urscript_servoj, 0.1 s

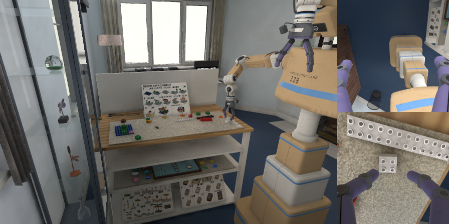R joints 61 78 -96 110 -59 -17 16, 234 -463 58, 0 0 -100, -20 98 0, 44, tips 0 -30 146, 0 30 147. L joints 155 -5 -145 66 -80 78 -136, 396 183 546, 4 0 -100, 0 -100 0, 126, tips 0 75 146, 0 -74 147. Torso joints 582. Base. Camera 1033 793 641, -22 -91 -35, -97 24 -1
servoj([1.0647, 1.3695, -1.6797, 1.9275, -1.0220, -0.2995, 0.2829]) # right
rq_move(166) # right
set_thumb([0.000, -0.030, 0.146]) # right
set_index([0.000, 0.030, 0.147]) # right
servoj([2.7061, -0.0796, -2.5282, 1.1575, -1.3989, 1.3532, -2.3818]) # left
rq_move(0) # left
set_thumb([0.000, 0.075, 0.146]) # left
set_index([0.000, -0.074, 0.147]) # left
set_torso([0.582])
set_base([0.000, 0.000, 0.0000])

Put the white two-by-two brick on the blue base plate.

servoj([1.0150, 1.3702, -1.6999, 1.8805, -0.9366, -0.3001, 0.2218]) # right
rq_move(165) # right
set_thumb([0.000, -0.031, 0.146]) # right
servoj([2.7043, -0.0814, -2.5309, 1.1556, -1.3971, 1.3554, -2.3822]) # left
